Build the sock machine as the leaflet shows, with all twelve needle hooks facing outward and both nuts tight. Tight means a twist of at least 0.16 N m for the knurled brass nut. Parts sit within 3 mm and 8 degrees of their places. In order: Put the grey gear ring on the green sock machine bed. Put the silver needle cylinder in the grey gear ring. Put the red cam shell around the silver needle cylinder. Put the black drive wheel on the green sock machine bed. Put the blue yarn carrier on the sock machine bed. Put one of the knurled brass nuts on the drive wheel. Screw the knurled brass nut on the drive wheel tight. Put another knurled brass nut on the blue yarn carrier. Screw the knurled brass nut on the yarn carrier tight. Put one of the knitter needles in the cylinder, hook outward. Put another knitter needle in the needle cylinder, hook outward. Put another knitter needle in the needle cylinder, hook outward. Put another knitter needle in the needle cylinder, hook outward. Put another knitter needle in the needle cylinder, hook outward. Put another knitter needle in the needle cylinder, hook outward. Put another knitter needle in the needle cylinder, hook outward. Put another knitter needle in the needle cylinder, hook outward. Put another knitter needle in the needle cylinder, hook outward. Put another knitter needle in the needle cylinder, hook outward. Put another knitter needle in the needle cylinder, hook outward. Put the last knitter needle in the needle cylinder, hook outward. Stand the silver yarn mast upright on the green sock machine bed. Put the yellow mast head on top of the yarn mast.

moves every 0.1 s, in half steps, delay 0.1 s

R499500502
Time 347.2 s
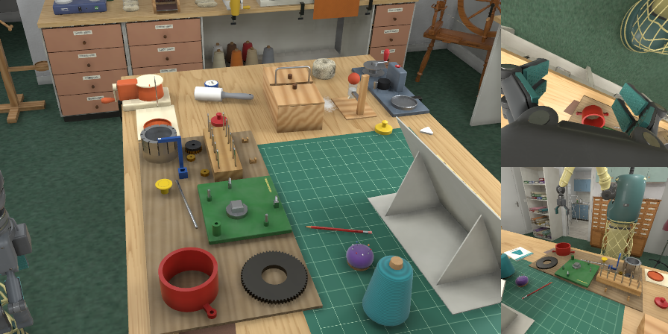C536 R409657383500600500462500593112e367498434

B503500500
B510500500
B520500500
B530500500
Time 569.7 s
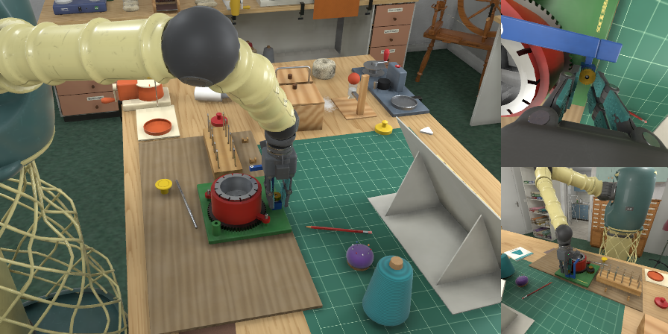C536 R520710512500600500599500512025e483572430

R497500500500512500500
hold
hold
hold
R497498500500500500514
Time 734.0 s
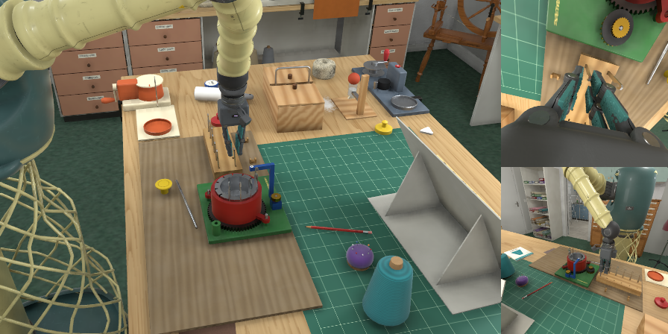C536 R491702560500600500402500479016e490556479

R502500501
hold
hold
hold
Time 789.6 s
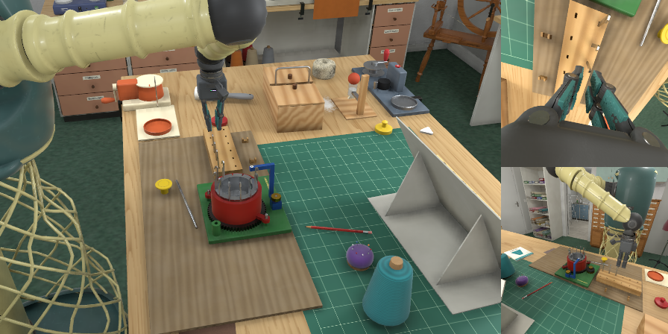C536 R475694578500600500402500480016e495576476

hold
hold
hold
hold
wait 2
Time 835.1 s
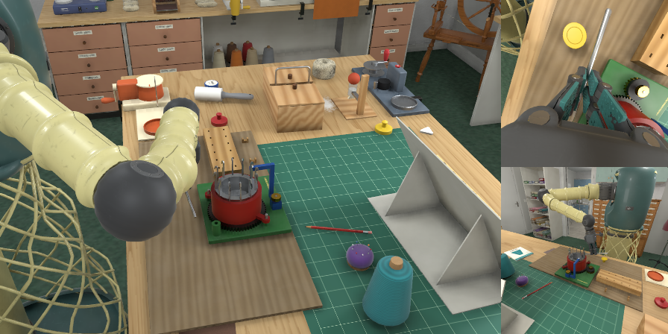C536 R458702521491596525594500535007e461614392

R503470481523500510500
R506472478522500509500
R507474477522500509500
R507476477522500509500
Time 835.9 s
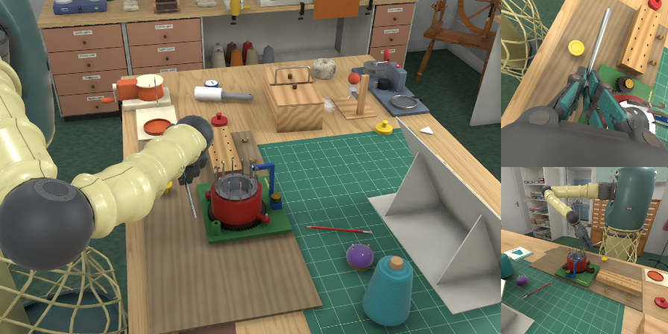C536 R461689510479580556594500535007e434606370

R510478477522500509500
R507476477522500509500
R507476477522500509500
R510478477522500509500
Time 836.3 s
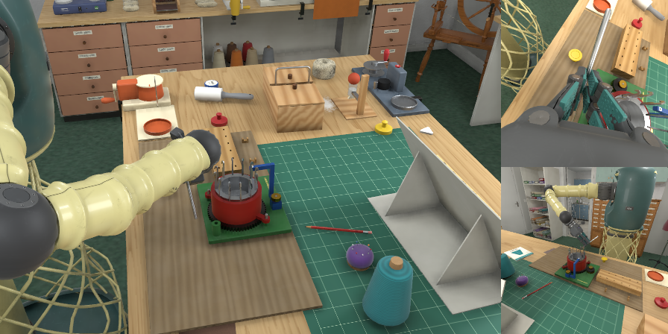C536 R462685506475570567594500535007e428605366

R511480478522500509500
R514484478522500509500
R513488477522500509500
R515490476522500509500
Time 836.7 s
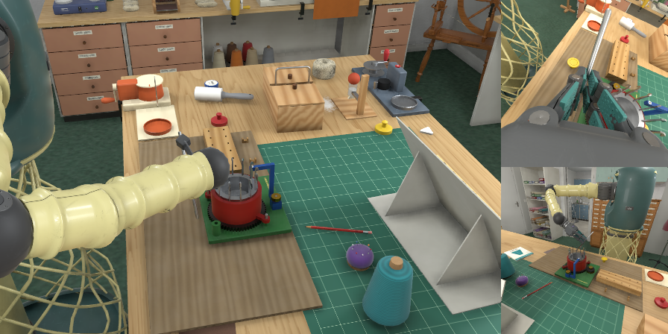C536 R465681500471555578594500535007e420603362

R517490478522500509500
R517490478522500509500
R518492476522500509500
R518490476520500507500
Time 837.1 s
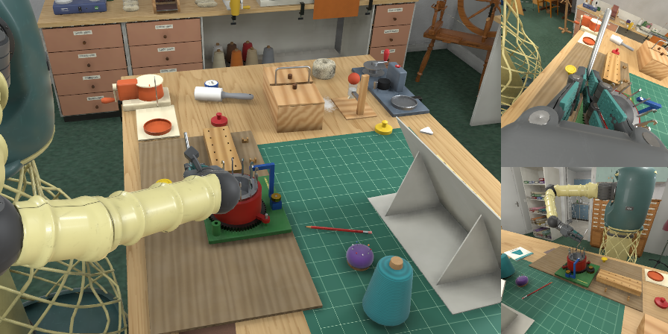C536 R469679495468541585594500535007e419603362

R518490476520500507500
R520492477522500509500
R521494479522500509500
R524496481522500509500
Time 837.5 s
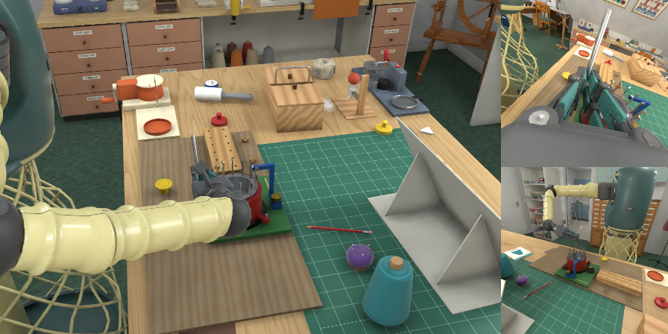C536 R473677489466525591594500535007e419603362

R527498484522500509500
R530500490522500509500
R534502492520500507500
R527504497516500506500
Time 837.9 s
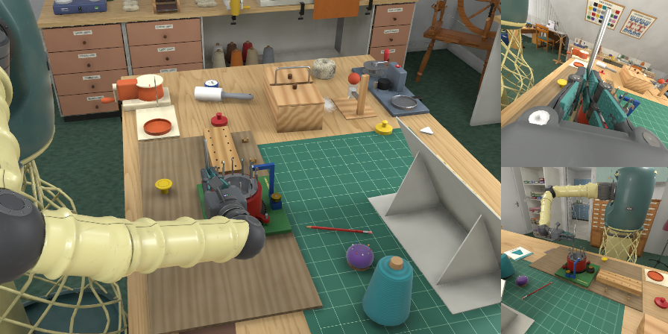C536 R480677486465508593594500535007e424605364

R518504497512500505500
R507504501
R500506500
R497510503
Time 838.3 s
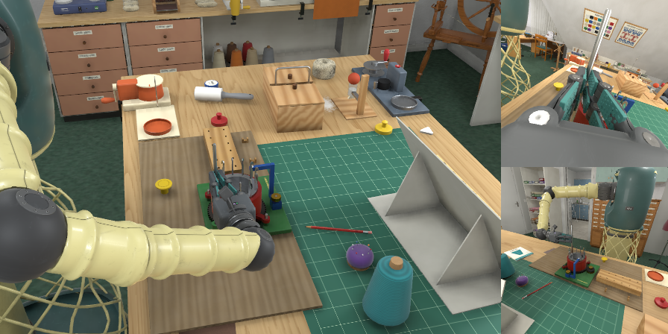C536 R483678485465500594594500535007e430607367

R499512502
R499512502
R499508502
hold
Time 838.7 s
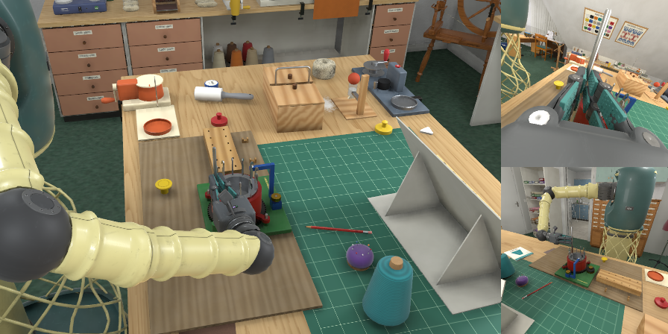C536 R483680485465500594594500535007e431608368

R499500502500500500500
hold
hold
R496502502
R495504503
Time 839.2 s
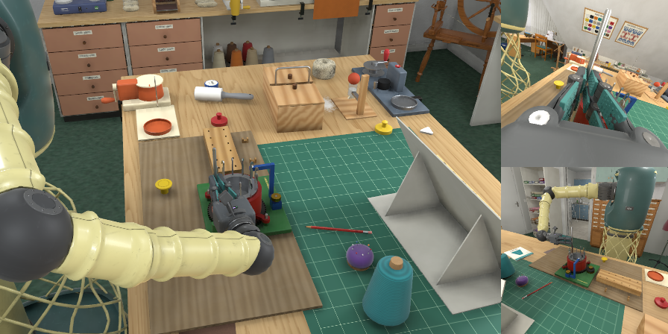C536 R483681485465500594594500535007e431608368

R495506503
R499506502
R500504500
hold
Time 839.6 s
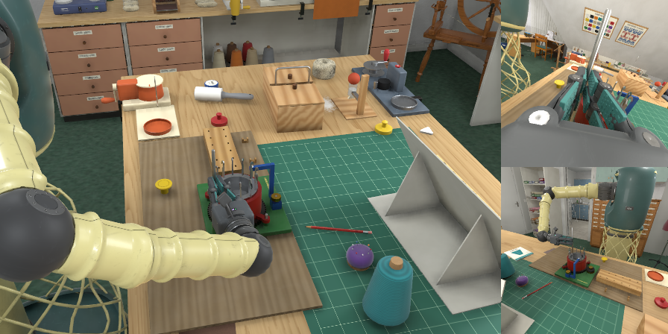C536 R483682485465500594594500535007e431608368

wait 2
R499500502
R497502503
R499508504
R500510503
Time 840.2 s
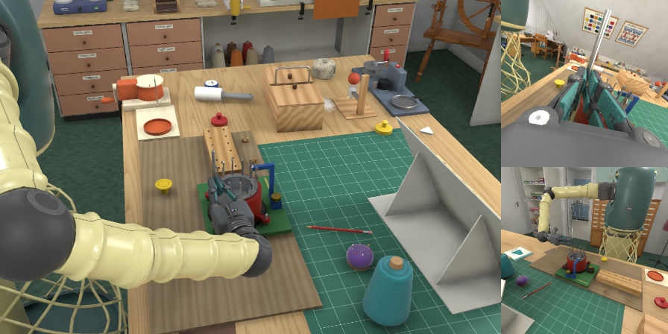C536 R482683486465500594594500535007e432609369

hold
R499502502
hold
hold
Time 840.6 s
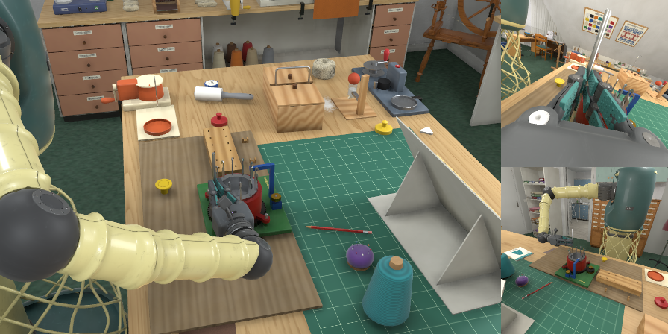C536 R482684486465500594594500535007e433609369

R499502502
R499506502
R499510502e500510503
R499512502
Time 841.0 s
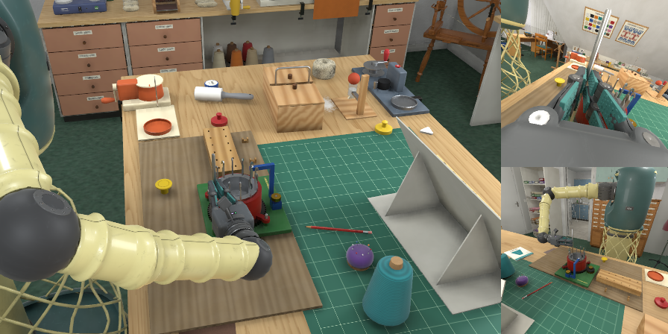C536 R482685486465500594594500535007e433610369

R497516500
R499512502
R499508502
R499506502
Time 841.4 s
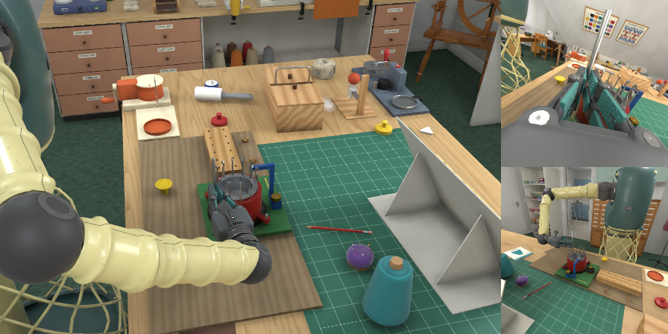C536 R482688486465500594594500535007e434611370

hold
hold
hold
R500502500
R500506500
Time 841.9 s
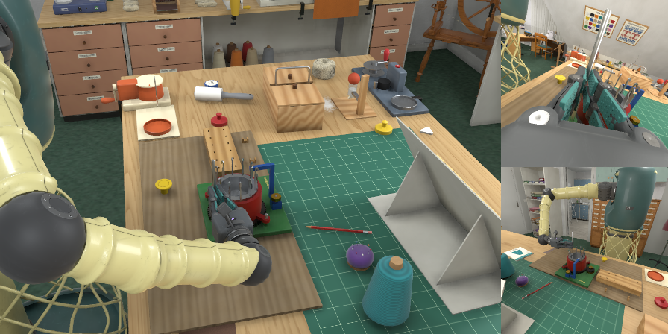C536 R482689486465500594594500535007e434611370

hold
hold
hold
R499502502
R500506503
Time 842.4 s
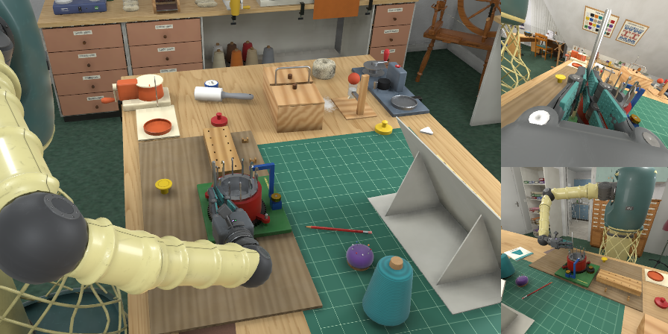C536 R482690485465500594594500535007e434612371

R500506503
hold
hold
R499502502
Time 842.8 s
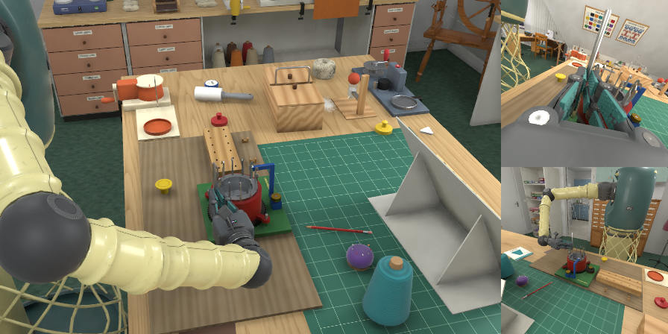C536 R483691486465500594594500535007e435612371

R499506502
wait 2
R499502502
R499500502500500500515
R499500502500500500513
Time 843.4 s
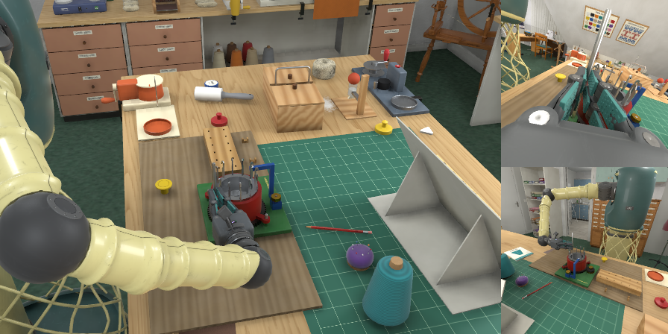C536 R482691486465500594594500535007e435612371

hold
hold
hold
hold
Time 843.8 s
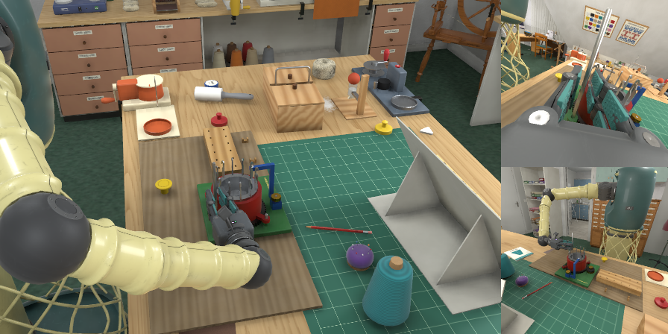C536 R482691486465500594594500535021e435612371

R500498500
R504498490
R507498480
R511496470
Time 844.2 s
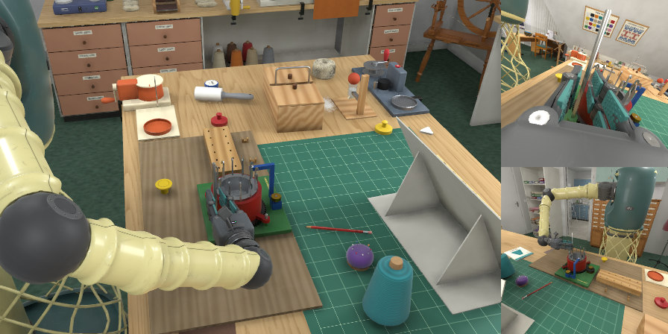C536 R483691484465500594594500535021e434612371

R512492465
R506490468
R498492475
R496494486
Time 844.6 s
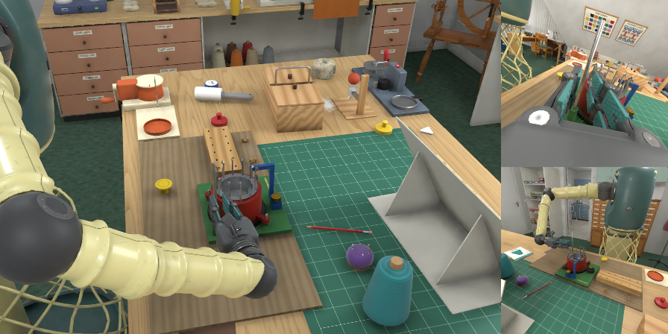C536 R485689477465500594594500535021e432610369

hold
hold
hold
R484498497496500499500
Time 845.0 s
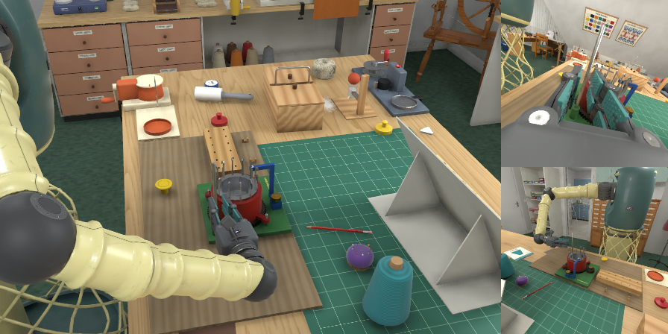C536 R485689476465500594594500535021e431610369

R468496491491500498500
R455492487488500495500
R448492492484500494500
R449494503481498491500
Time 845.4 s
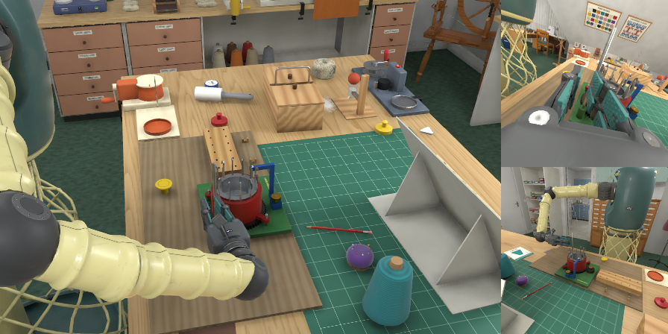C536 R478688474465507593594500535021e423606364

R451496513477496490500
R456500523475496489500
R459502528474494490500
R464502529475494492500
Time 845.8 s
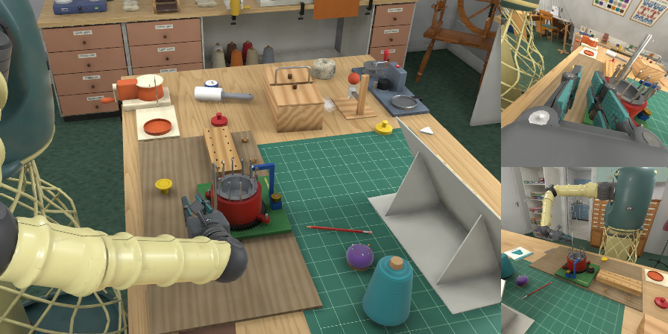C536 R469688476465523591593500536021e416603361

R468502530477496490500
R471504530477496490500
R472504532477496490500
R477506536477494487500
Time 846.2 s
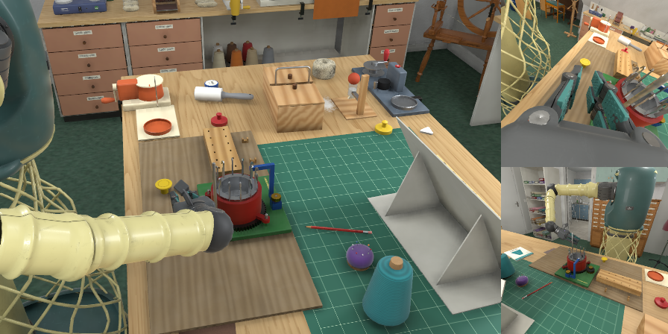C536 R461689483464543582592500540021e413601360

R480508538477494487500
R481508539477496487500
R483506538478496489500
R483506538478496489500
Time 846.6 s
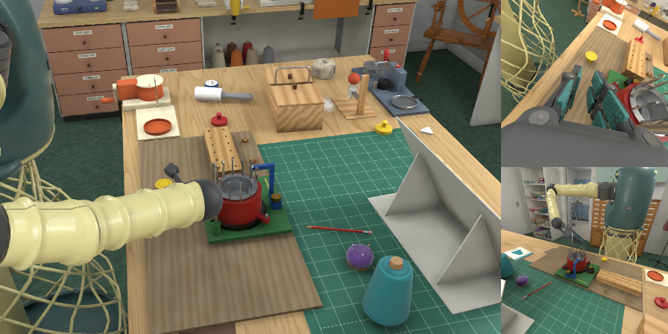C536 R457691491466560572590499544021e417602361

R483506541477496487500
R486506541477496487500
R484506542478494489540
R483506541478494489540
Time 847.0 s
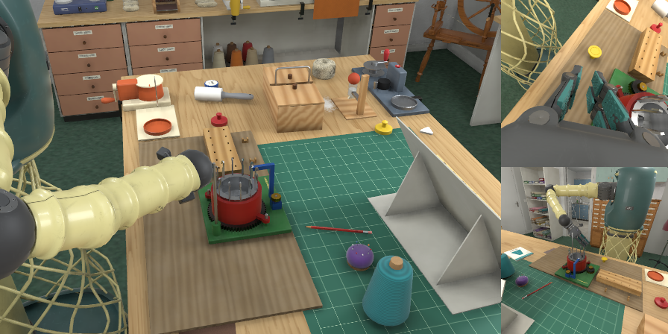C536 R454692499469572561589499546021e423604364

R481508542477496487540
R481508542475496489532
R483508544477496487500e565528544
R484508545477494487500
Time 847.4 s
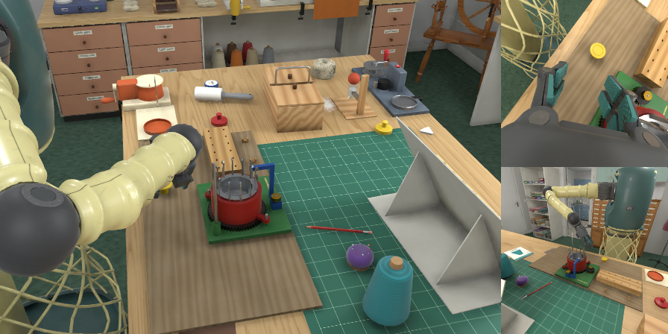C536 R450694509474586545587500550067e439609373

R484508545479494487500
R486508543481494486500
R486508543478494486500
R486508546478494486500
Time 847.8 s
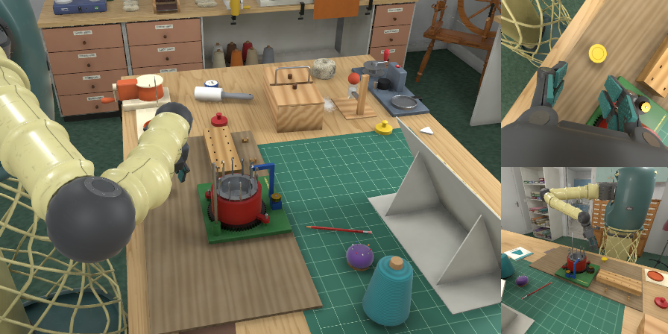C536 R447696517480593532585500553067e450613382

R486508549479494484500e579532588
R489508549479494484500
R487508548479494484500
R487510548478494486500
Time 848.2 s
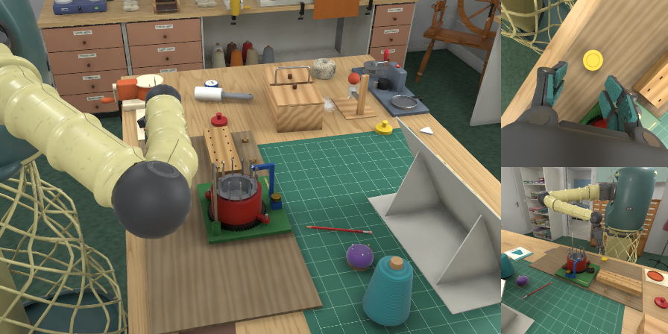C536 R444698528491599514582499557067e472620406

R487516545479494487500
R489528533485496490500e541530584
R490538520491498495500
R493538508
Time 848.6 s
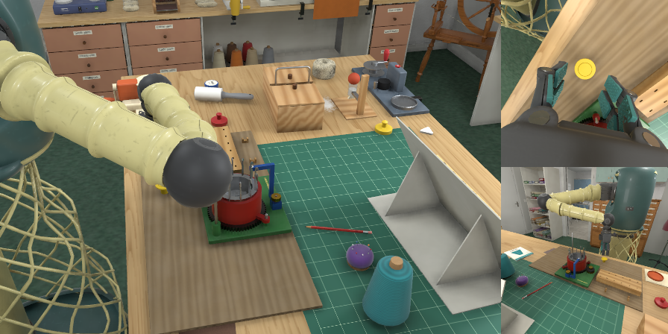C536 R442702536499600502580500560067e481624422

R499532502498500499500
R499518502
hold
hold
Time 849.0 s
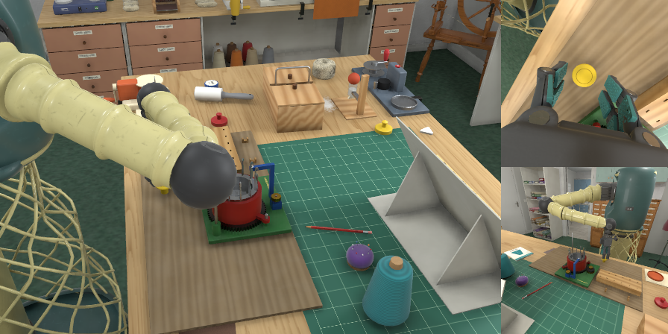C536 R442709537500600499580501560067e482628426

hold
R498514499500500500492
R497526497e491518495
R498532499
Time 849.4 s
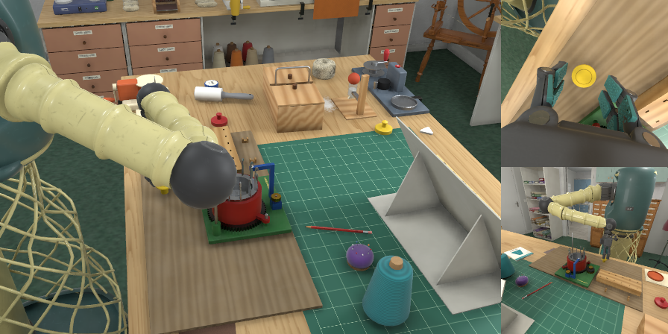C536 R441710537500600500580500560065e482628426

R500532500
R500526500
R500518500
hold
